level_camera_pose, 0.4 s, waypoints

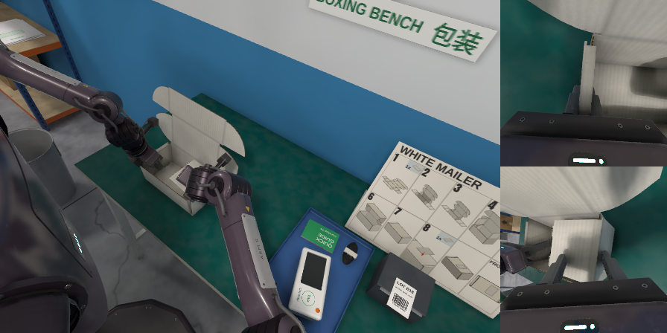R -101 636 492, -20 78 59, 81 47 -35, 62. L -253 702 622, 23 93 30, 80 0 -60, 12. Base. Camera 732, 7 74 67, 100 -9 0
R475659373480578559581547465062 L437675406523593530580500440012 B500500500

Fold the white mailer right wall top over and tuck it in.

R474662375510590543583516446062 L437675406523593530580500440003
